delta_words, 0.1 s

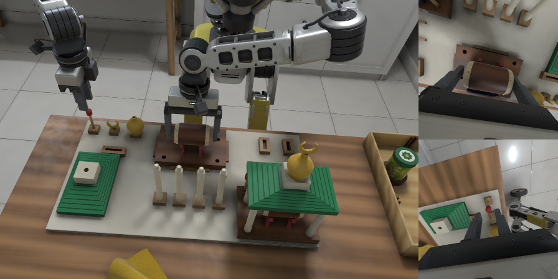R -273 578 608, 0 100 0, 4 0 100, 29. L -5 618 545, -1 98 -18, -100 0 4, 104. Base. Camera 701, 5 76 65, 100 -6 0

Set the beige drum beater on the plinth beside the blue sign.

L right 1 up 6 away 1 tipaway 0 open 3 B500500500
